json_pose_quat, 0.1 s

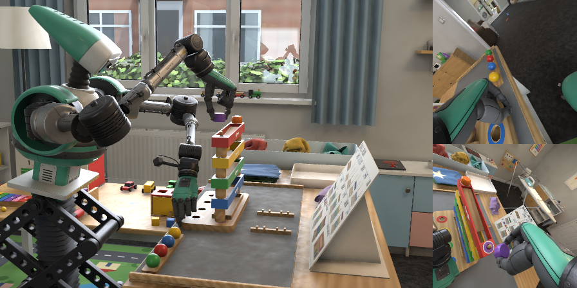R 524 -94 356, 0 0 -100, 82 57 0, 13, tips 14 26 124, 15 64 125, 7 45 63, -10 43 56, -22 42 51. L 408 -83 24, 4 0 -100, 0 100 0, 0, tips 19 -40 124, 17 -54 124, 7 -44 68, -10 -42 61, -22 -40 55. Base. Camera 731 -1541 549, -14 97 -19, 99 15 1
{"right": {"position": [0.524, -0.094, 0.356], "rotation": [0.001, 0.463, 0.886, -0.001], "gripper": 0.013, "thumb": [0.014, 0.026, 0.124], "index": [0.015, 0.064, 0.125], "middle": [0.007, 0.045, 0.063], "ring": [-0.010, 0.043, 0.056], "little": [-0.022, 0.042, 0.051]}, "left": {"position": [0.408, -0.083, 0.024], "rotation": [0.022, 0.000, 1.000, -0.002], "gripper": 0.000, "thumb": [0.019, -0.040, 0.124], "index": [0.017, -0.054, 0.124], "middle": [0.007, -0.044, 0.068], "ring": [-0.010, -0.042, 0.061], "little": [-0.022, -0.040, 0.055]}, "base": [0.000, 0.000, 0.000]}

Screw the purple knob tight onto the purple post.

{"right": {"position": [0.525, -0.094, 0.355], "gripper": 0.000, "thumb": [0.015, 0.034, 0.123], "index": [0.016, 0.057, 0.123]}, "left": {"position": [0.402, -0.081, 0.029], "rotation": [0.025, -0.001, 1.000, -0.001], "thumb": [0.015, -0.038, 0.124], "index": [0.016, -0.055, 0.124], "middle": [0.007, -0.044, 0.070], "ring": [-0.010, -0.041, 0.063], "little": [-0.021, -0.039, 0.057]}}
